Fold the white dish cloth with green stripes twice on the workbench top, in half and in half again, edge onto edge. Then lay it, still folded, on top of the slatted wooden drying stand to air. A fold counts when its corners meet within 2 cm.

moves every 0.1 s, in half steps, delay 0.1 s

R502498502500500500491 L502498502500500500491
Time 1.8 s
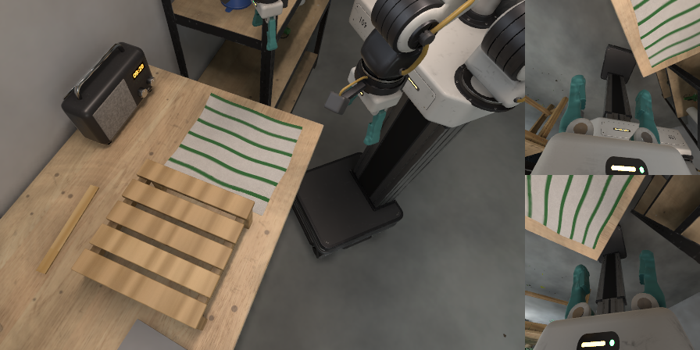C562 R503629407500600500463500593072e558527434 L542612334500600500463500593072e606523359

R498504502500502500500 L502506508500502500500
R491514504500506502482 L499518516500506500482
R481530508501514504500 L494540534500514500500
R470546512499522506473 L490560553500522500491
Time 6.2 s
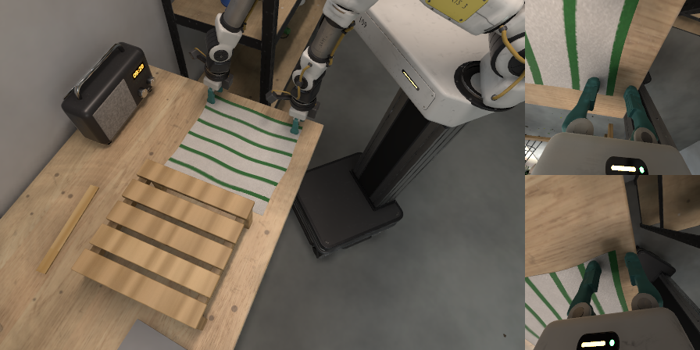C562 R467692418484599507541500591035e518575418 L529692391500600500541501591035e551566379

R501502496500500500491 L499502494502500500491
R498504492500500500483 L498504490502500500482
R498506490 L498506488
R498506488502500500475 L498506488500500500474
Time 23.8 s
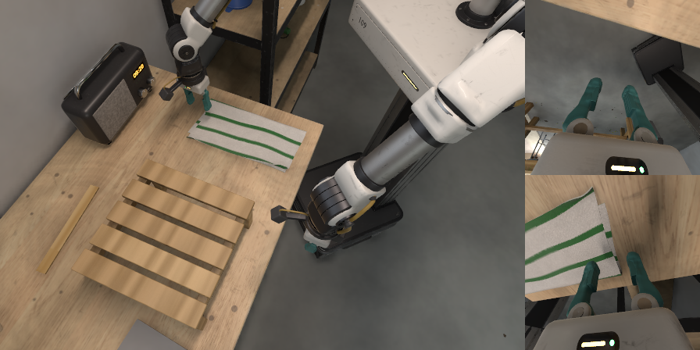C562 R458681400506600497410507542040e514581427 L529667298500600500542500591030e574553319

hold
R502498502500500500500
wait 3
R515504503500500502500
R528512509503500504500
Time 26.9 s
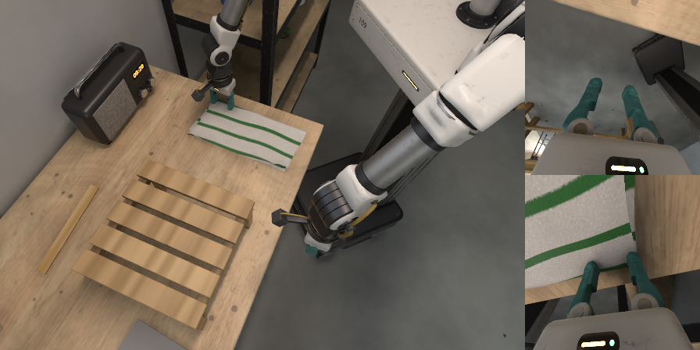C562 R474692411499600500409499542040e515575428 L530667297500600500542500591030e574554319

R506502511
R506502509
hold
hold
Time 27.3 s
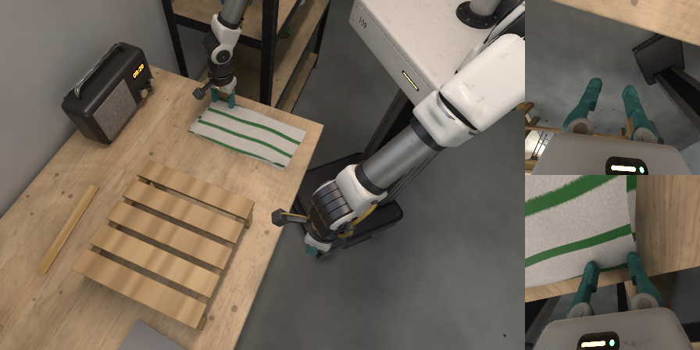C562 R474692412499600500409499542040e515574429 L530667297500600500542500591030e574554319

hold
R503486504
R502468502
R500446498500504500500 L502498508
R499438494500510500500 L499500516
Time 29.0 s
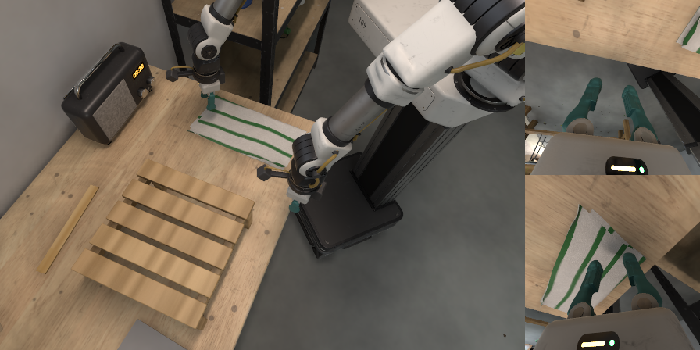C562 R464677399491600501465496593030e520569417 L522674326500600500544500590030e562554333

R484498479497538507500 L490510553
R484500479497538505500 L490510553500502500500
R486504478499540504500 L490510553
R483506477499540504500 L490510553
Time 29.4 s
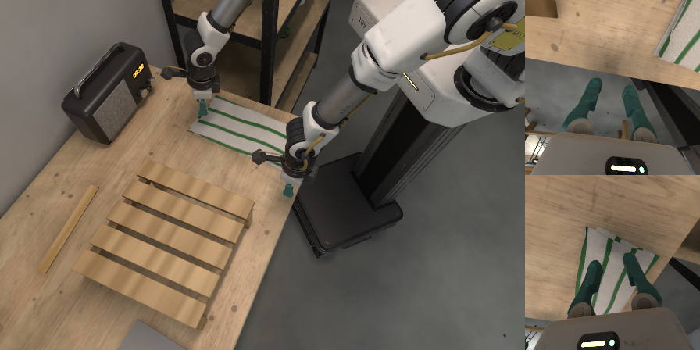C562 R460678394489599502492497600030e522573412 L520676337500600500545500589030e558556339

R483508477499540506500 L490510553500502500500
R483506477499540506500 L488510553
R485506476499540506500 L488512553
R484506479497538507500 L490512553500502502500
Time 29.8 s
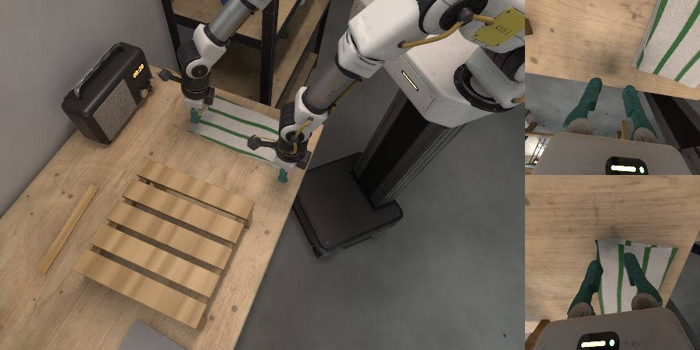C562 R457679389486599505521497598030e523580407 L517679347500600500546500589030e554558346

R486506480497538505500 L491510551
R486506480499534504500 L491508549500502500500
R491504483499528504500 L493506538
R494502489499518504500 L497504525
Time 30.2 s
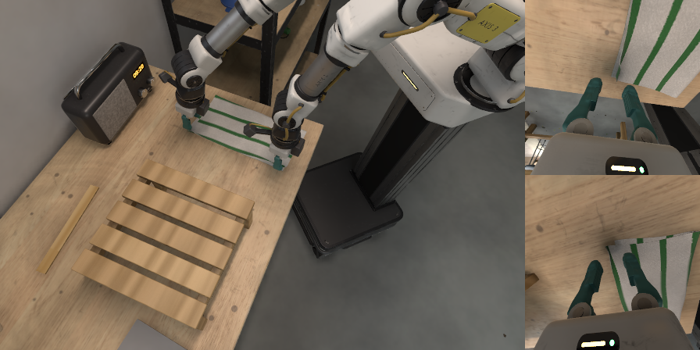C562 R453681385485599508543499590030e523587405 L514681357500600500547500588030e552560352

L500500510
R502498500500502500500 L501498504
hold
hold
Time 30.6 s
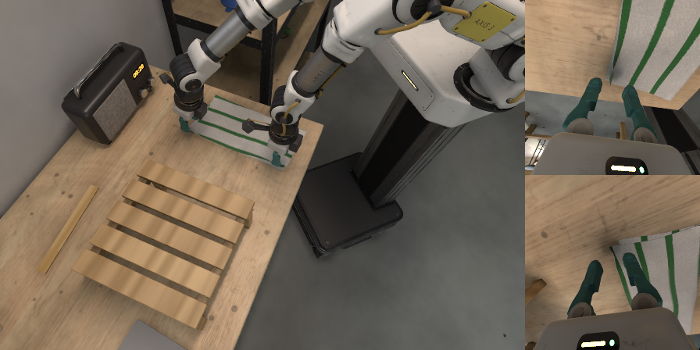C562 R453681384485599508547500588030e523588405 L514681358500600500547500588030e552560353

R502504500 L502506500
R502512500502500500500 L502512500
R502524500504500499500 L502522500
R500532498504500499500 L502528500
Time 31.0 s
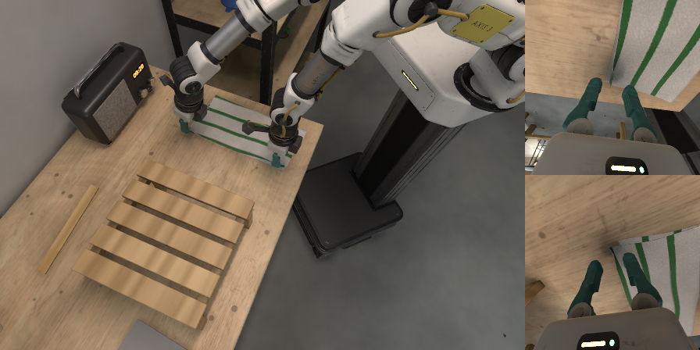C562 R453684384485598510547498588030e523592405 L514684358500600500547500588030e551562353

R500536498504500499500 L502532500
R500534498504500497500 L502530500
R504528499 L504526499
R507518503502500500493e494540522 L502518500500500502493
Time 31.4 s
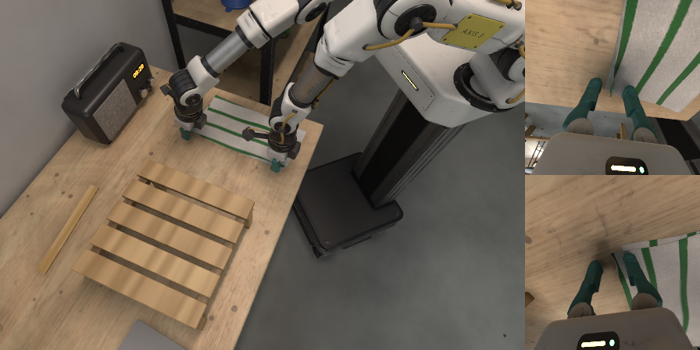C562 R452691383487598512547495588030e523605409 L514690358500600500547500588030e549568353

R505508505e495518517
R506504509502500500485 L502500500500500500485
R506504511 L502500500
R509506515504500497478 L502500502500500500494
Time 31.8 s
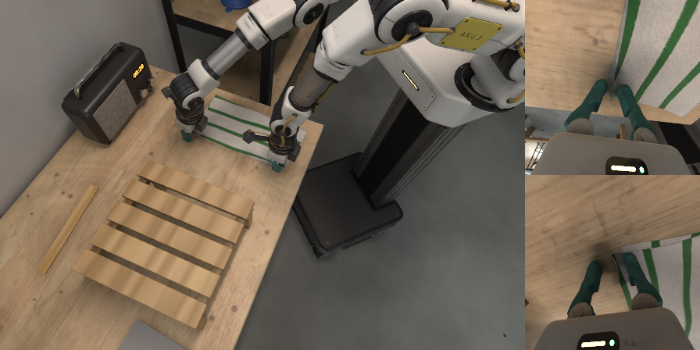C562 R452692384487598513547494588019e522606410 L514692357500600500547500588015e548569353

L502498502
R507502507502500500500
R507502505
R507502503502500500495 L500498500500500500492
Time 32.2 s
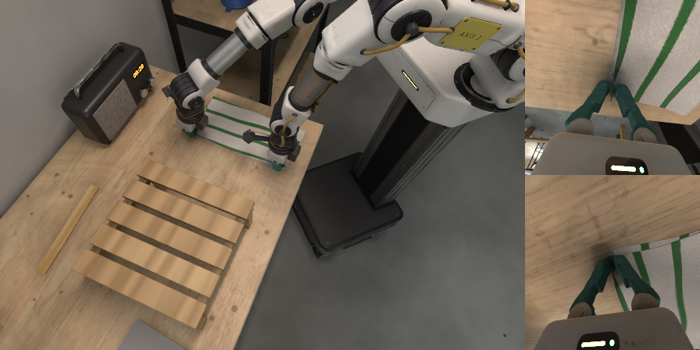C562 R453692385488598515547493588006e522605410 L514692357500600500547500588008e548569353

hold
hold
R505502503
R505500503496500501500 L504496501
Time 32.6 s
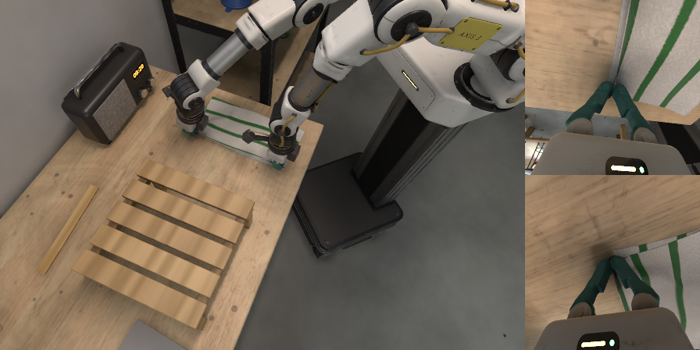C562 R453692385488598515547492588001e522606410 L514691357500600500547500588001e548569353

R505494507494500503500 L505492505
R509484513491500506500 L508482511
R514470520487500507500 L510470519
R519458527489500506500 L512460522
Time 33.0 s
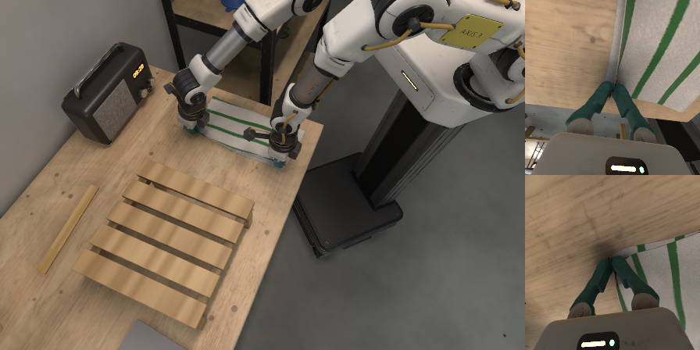C562 R454690387485598509547499588001e521593409 L515688359500600500547500588001e549565354

R525454534493500503500 L517458525
R522460532 L514462522
R517470527 L509472517
R509482517 L506484509
